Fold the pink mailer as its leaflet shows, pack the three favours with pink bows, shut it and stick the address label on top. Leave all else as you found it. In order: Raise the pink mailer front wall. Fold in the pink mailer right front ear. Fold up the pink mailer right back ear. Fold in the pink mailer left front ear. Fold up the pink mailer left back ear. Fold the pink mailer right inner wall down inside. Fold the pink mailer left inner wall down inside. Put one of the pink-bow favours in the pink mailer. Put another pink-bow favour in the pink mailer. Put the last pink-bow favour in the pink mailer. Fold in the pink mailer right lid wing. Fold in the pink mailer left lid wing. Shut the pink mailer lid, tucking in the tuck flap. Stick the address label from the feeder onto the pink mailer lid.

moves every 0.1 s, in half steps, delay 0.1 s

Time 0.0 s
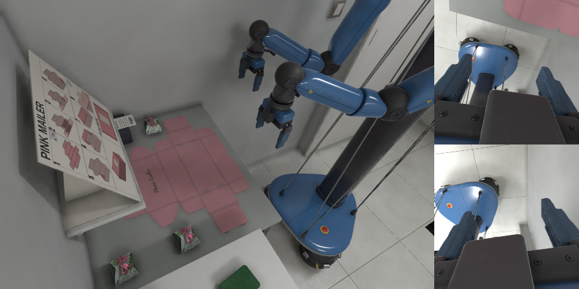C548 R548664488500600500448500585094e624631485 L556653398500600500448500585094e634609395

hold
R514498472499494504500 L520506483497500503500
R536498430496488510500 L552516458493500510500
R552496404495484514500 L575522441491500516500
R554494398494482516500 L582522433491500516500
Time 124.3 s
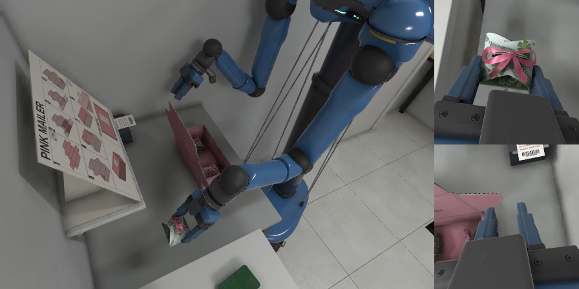C548 R471664460440574469454500589030e559677501 L487684329439574471457500590068e585670388

R500460500e504460501 L500460500e501460499
R501458501e501460501 L501460501e500460500
R501458501e500460500 L501458501e499460499
R500460500e500460500 L500458500e499460499
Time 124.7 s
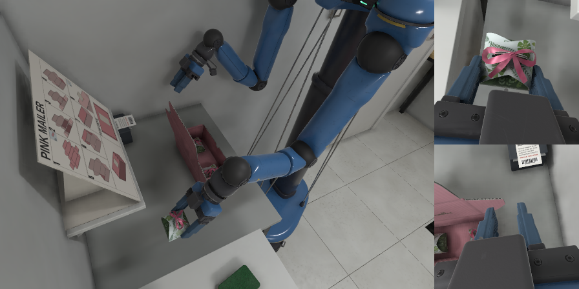C548 R471655460440574469454500589030e559668501 L487675329439574471457500590068e585661388

R500460500e501460501 L500460500e499460499
R500460500e501460501 L500460500e501460499
R500460500e503460500 L500460500e501460499
R501458499e500460500 L500458500e499458499
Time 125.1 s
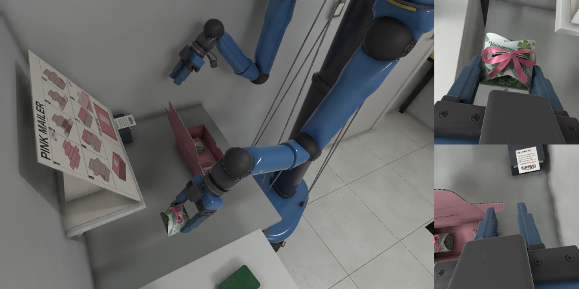C548 R471647460440574469454500589030e559659501 L487666329439574471457500590068e585652388

R501460499e501460501 L500460500e500460500
R500464500e506460503 L501464501e501460499
R500472500e512460505 L501472501e504460501
R501480501e510472504 L500480500e503472500
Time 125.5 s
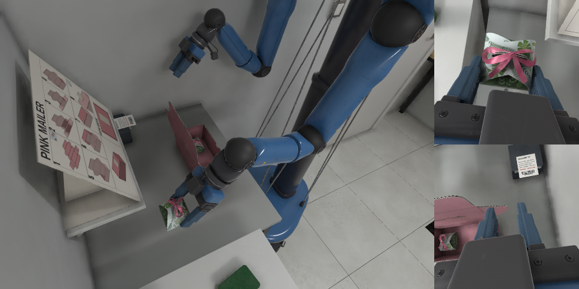C548 R471638460440574469454500589030e560650501 L487658329439574471457500590068e585643388

hold
hold
hold
hold
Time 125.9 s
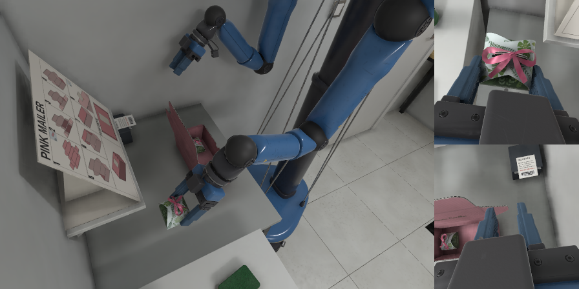C548 R471637460440574469454500589030e561646502 L487656329439574471457500590068e585639388

hold
R500498500 L542516522500508492500
L583534542498514485500
L593540549496514483500
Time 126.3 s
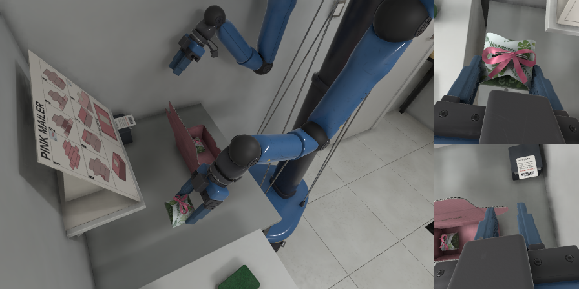C548 R471637460440574469454500589030e561646502 L493659333442577473461502592068e588640390

L593540549496514483500
L594542548495514482500
L593542546496514480500
L590544549496516480500
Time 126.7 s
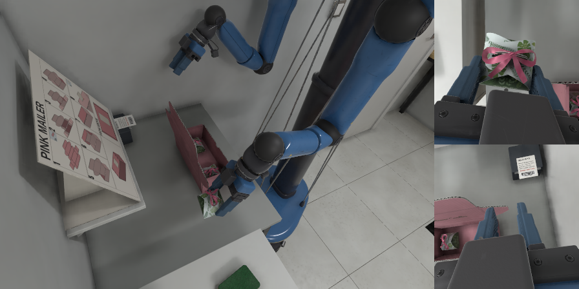C548 R471637460440574469454500589030e561646502 L514668343449583476472510595068e603645400

L585542555495518482500
L561536561498526485500
L532528564499536489500
L505522563501544493500
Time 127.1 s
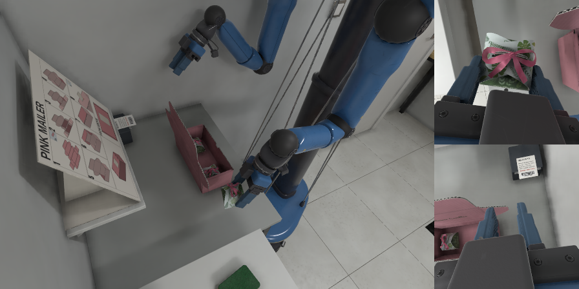C548 R471637460440574469454500589030e561646502 L530677356456588482491515598068e617646410

L488516562503548494500
L476512562503548494500
L472512564503548497500
L472512567503550497500
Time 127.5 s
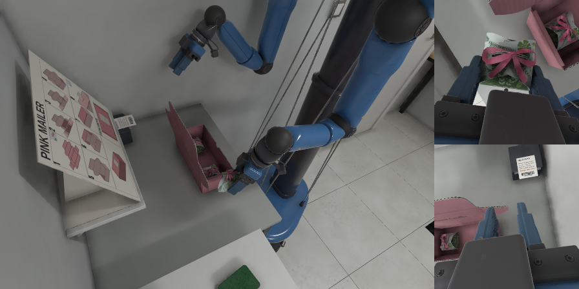C548 R471637460440574469454500589030e561646502 L527680370457590499527514595068e619646411

L474510568503550497500
L474510568504548496500
L469510567504546496500
L463510571504542496500
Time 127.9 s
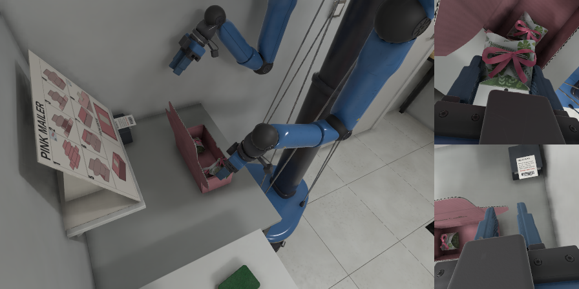C548 R471636460440574469454500589030e561646502 L521683385463591516561511579068e615646408

L459508576505534494500
L454504577505530491500
L454502577505530491500
L454504577504530493500
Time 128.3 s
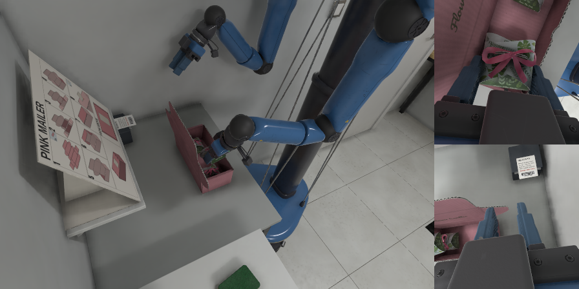C548 R471637460440574469454500589030e561646502 L511685402474592528580504560068e604646405

L458504570504528493500
L475502542504518496500
L492498515
hold
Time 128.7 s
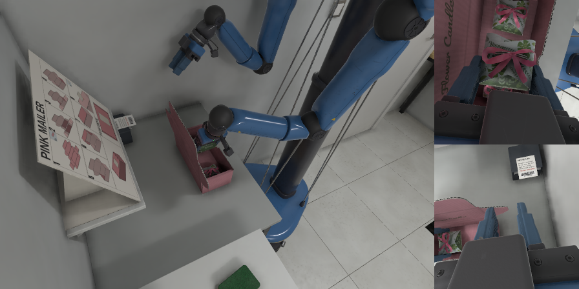C548 R471637460440574469454500589030e561646502 L504686414484593534589499545068e592644405

hold
hold
hold
L496528504
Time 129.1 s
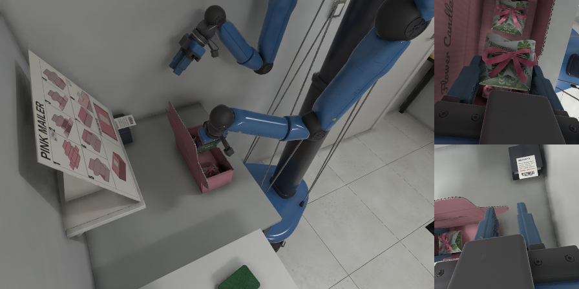C548 R471636460440574469454500589030e561646502 L504686414483592534589499546068e592644405

L492556509
L492566512
L492564512
L493558510
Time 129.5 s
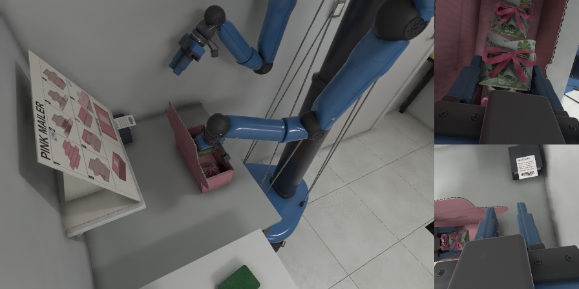C548 R471637460440574469454500589030e561646502 L502698416484593534589499546068e592643405

L495554509499498501500
L498548509
L499542507
L497534503
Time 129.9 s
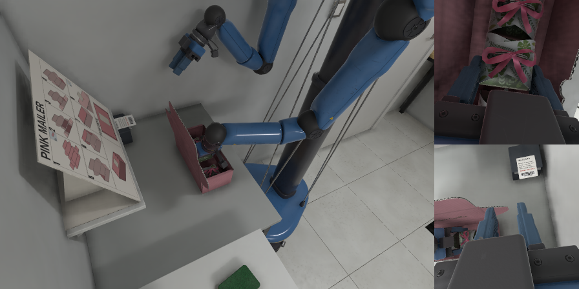C548 R471637460440574469454500589030e561646502 L501709418483593534589500546068e591643405

L500526500500500500514
L501514499500500500510
hold
L500504503
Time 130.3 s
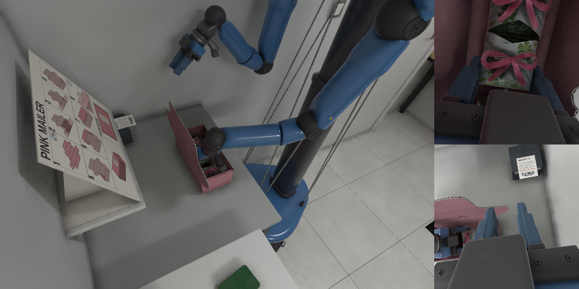C548 R471636460440574469454500589030e561646502 L501714418482592534589500546068e589643405

hold
hold
L501492499
L504460493
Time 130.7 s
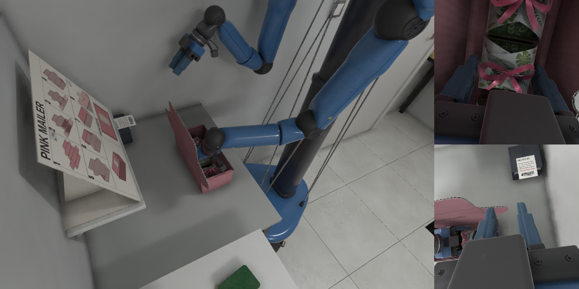C548 R471637460440574469454500589030e561646502 L501714419483593534589500546078e589643405

L506426487
L508412485
R499504499501500499470 L512414487499500499460
R482526487506502487500 L526432486490500493460
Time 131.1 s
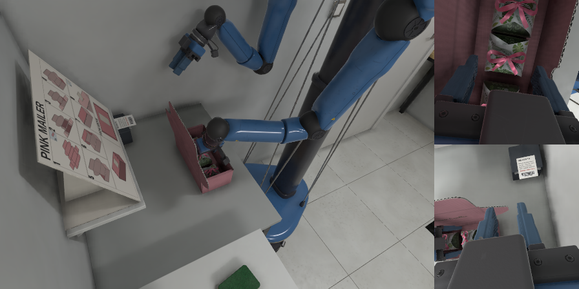C548 R471637460440574469454500589030e561646502 L503698416482593533589500546078e592644405

R466550475513502474500 L543454485481502488460
R459562471515500471500 L552478487475502486460
R462564471515500468500 L556496489474500484470
R470560473513500468500 L559504488472500486500
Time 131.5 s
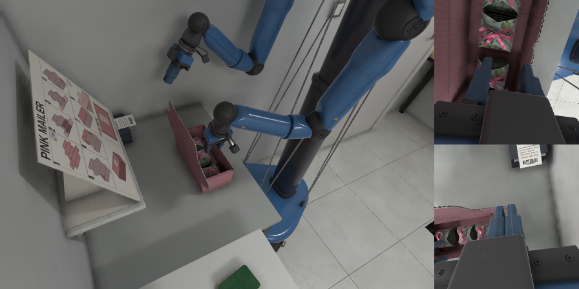C548 R464648455455586477454500589000e550645497 L512690413490598519589500546038e596644406

R478552477508498467500 L558506490472500486500
R481548480505498467500 L545522492479500487500
R483546480503498467500 L528540496488500492500
R488546481501498466500 L513554498
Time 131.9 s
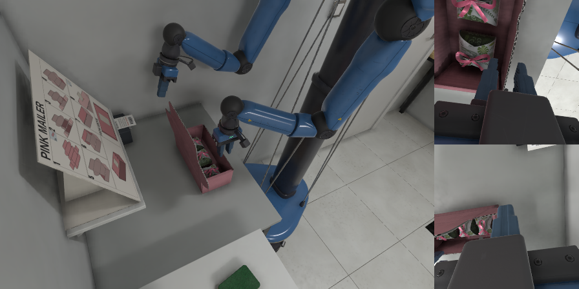C548 R458660450479596482454506589000e537640490 L523693411499600502589500546026e602645408

R491548481501498469500 L503554500499500499474
R495552482502498480500 L500534500
R501554484
R506554487501500499500
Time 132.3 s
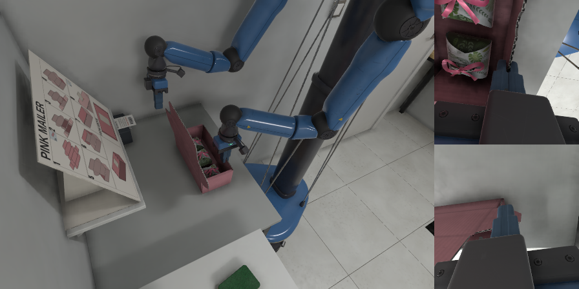C548 R456672445498599483455514588000e527636487 L523702410500600500589500546003e603646408

R508550488503500497500
R502530491
hold
hold
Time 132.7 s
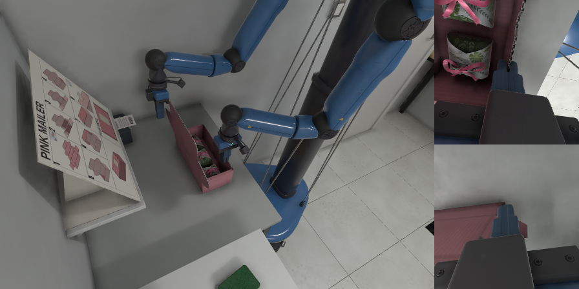C548 R458680443500599485455514588000e528636486 L524702410500600500589501546003e604646408

hold
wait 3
R503498500
hold
hold
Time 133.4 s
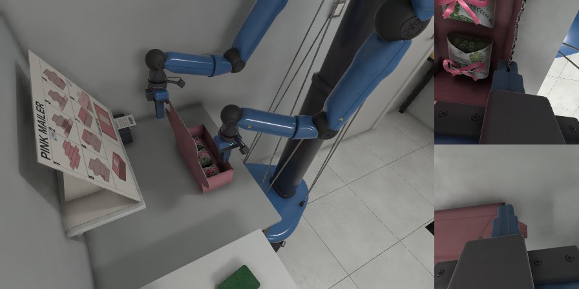C548 R458680443500599485455514588000e529637486 L524702410500600500589501546003e604646408

hold
R514498518496500504500
R531498534492502512500
R543498536488502522500
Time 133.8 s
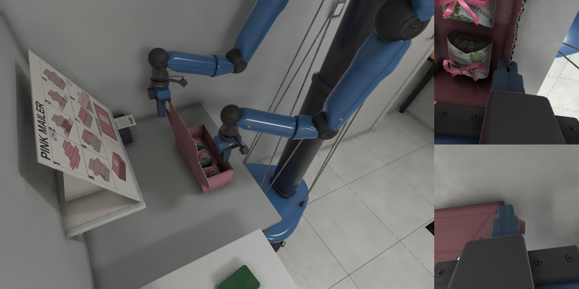C548 R460680446497598483455514588000e531638488 L524702410500600500589500546003e604646408

R547494526487502526500
R553494513496504523500
R558496498502502518500
R559496483508500515500
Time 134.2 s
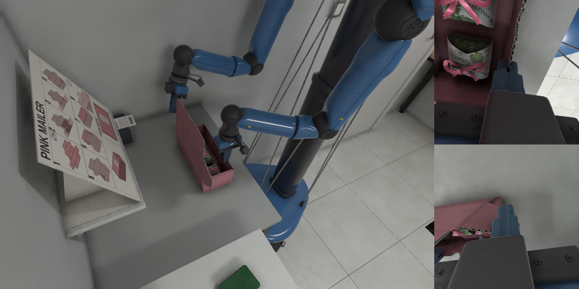C548 R471679450479595478455511588000e550645496 L524702411500600500589500546003e604646408

R554498470512500511500
R546498461509500508500
R540498453505500507500
R528500445502500504500
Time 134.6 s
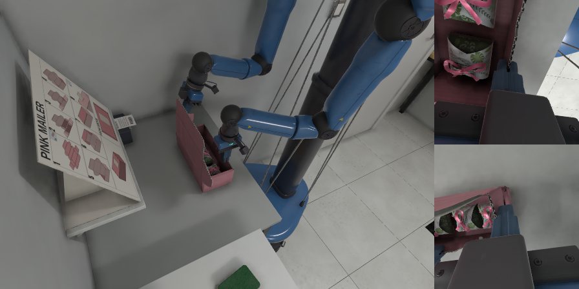C548 R482678444471594484454501589000e559646499 L524702410500600500589500546003e604646408

R515502438
R496502442
R483502450
R475502459
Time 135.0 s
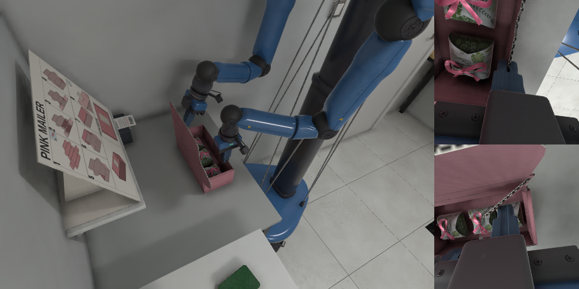C548 R483679431469594485455500589000e557645495 L524702410500600500588500547003e603646408

R476502467
R485502481
hold
hold
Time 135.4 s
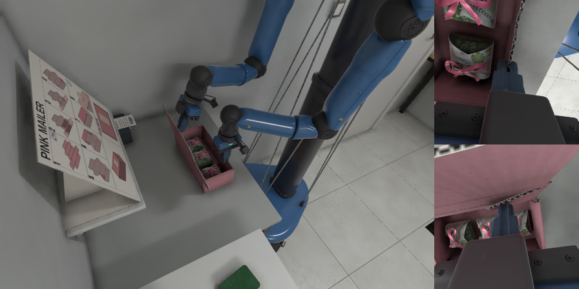C548 R479679426470594485454500589000e551644489 L524702410500600500588500547003e603646408

hold
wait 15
R500500503
R509498514
R518496525
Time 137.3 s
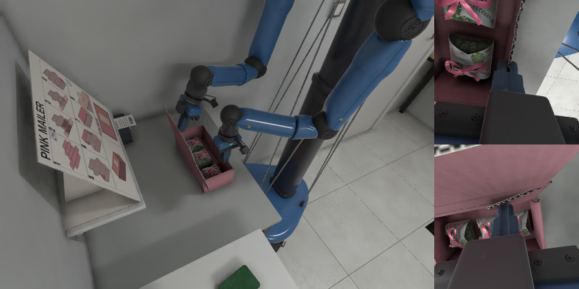C548 R480679426470594484454500589000e552644490 L524702410500600500588500547003e603646408

R521496530
R520498534
R513498536
R505498537
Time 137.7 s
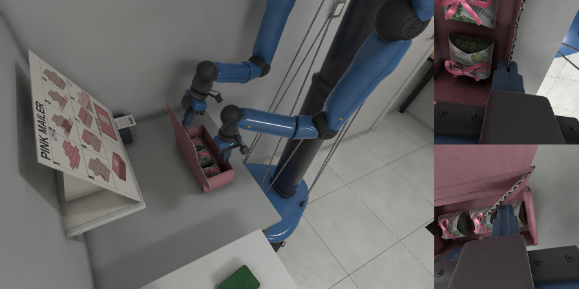C548 R484678433470594484454500589000e556645495 L524702410500600500588500547003e603646408

R498500538
R492500536
R487500532501500499500
R487500526500500497500
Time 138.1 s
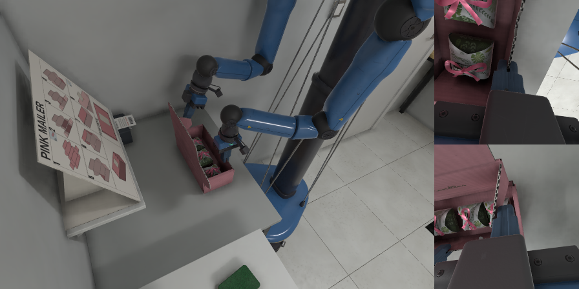C548 R483678441470594484454500589000e560646499 L524702410500600500588500547003e604646408

R492500515
hold
hold
hold
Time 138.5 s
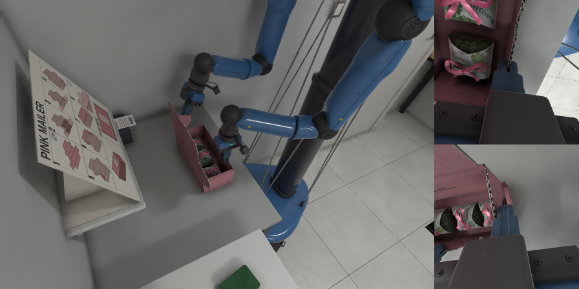C548 R482678444471594484454501589000e560646499 L524702410500600500588500547003e604646408

R493500510501500499500
R493496520
R514482532
R542470538501496499526
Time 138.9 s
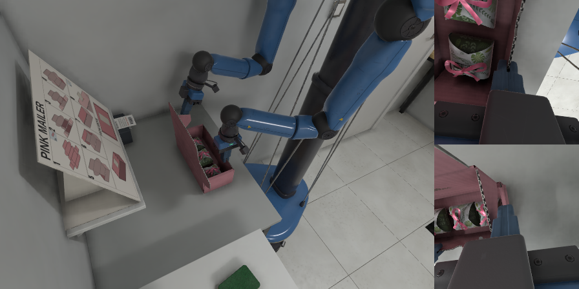C548 R481677447472595484454501589000e560646500 L524702410500600500588500547003e604646408

R544482523506476497500
R531502504511456497500
R526514492511446497500
R528520484512444495500
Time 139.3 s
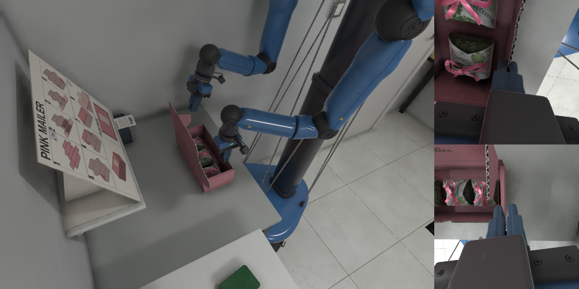C548 R490675451477596484435497576015e564646503 L524702411500600500589500546003e603646408

R529522483514444496500
R529522483514444496500
R528522484512444495500
R529522483511444497500
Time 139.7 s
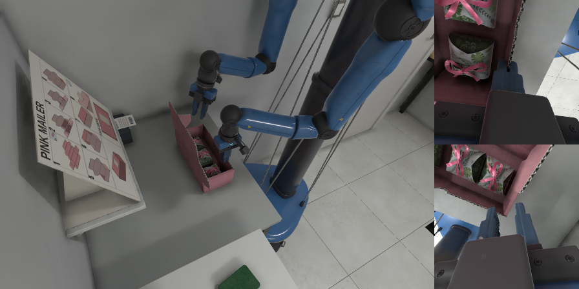C548 R496680447487598486409494541026e564646503 L524702411500600500589500546003e604646408

R529522483511444497500
R529522483512444495500
R529522483512444495500
R528522484512444495500 L500500500500500500524
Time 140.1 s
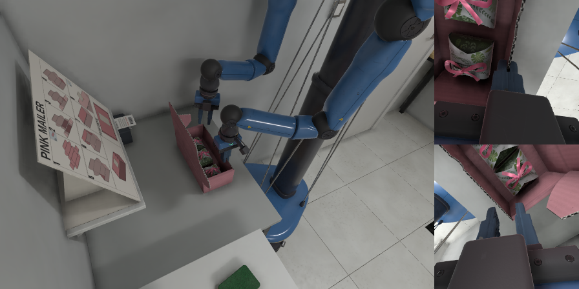C548 R503685443495599491400495497026e563646501 L524702411500600500589500546003e603646408

R525522485511444497500
R522524488511448497500
R518536492508464497500
R512546495503484500500 L500494500
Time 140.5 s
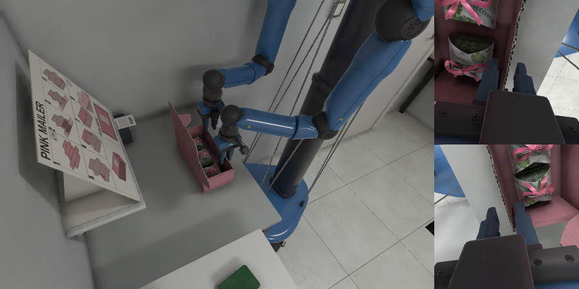C548 R508691440500600499409500458026e561646499 L524702411500600500589500546027e604646408

R507554498 L501462499
R503552500500498500474 L503432497501498501473
R501532501 L502436486503484503500
L499454475503468503500
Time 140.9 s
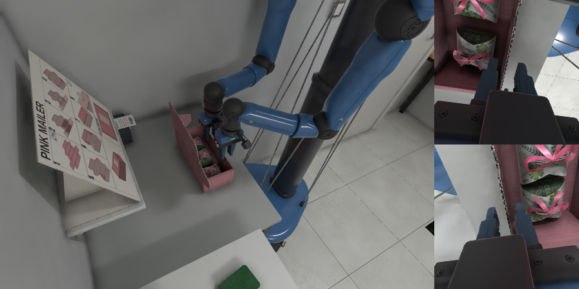C548 R509702440500600500411501454026e562646499 L524692410499600501588500548027e604646408

L497470468506456503500
L497476465507452504500
L497480462506450505500
L495482461506450505500
